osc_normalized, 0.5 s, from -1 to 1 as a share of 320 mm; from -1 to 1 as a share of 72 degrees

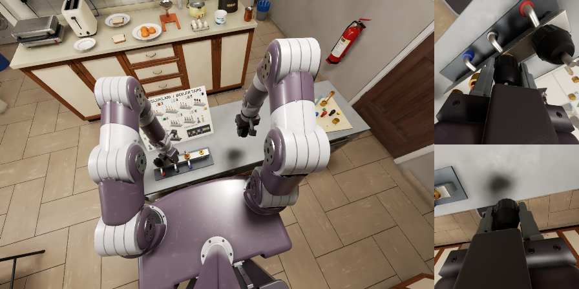R 371 -258 1048, 0 0 -100, 0 -100 0, 42. L 384 120 926, 1 -1 -100, 72 69 0, 42. Base. Camera 5 -18 1714, 45 -13 -89, -27 -96 0

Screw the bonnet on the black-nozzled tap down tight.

[0.000, 0.000, 0.000, 0.000, 0.000, 0.000, 0.19, 0.000, 0.000, -0.002, 0.009, -0.006, -0.637, 0.16, 0.000, 0.000, 0.000]
